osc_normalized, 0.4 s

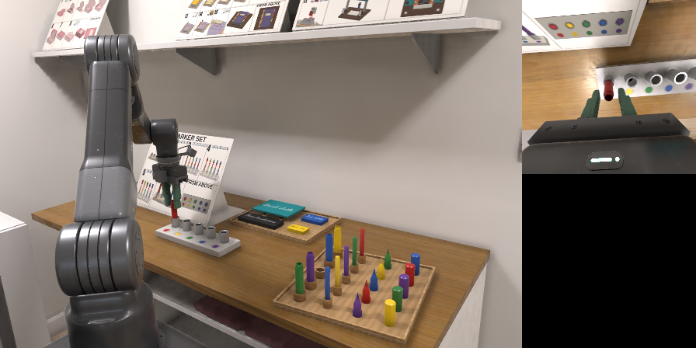R 519 391 100, -1 0 -100, 0 -100 0, 33. Base. Camera -267 -615 529, 74 61 -27, 63 -78 -4

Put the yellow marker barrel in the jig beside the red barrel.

[0.013, -0.068, 0.242, 0.000, 0.000, 0.000, 0.40, 0.000, 0.000, 0.000]
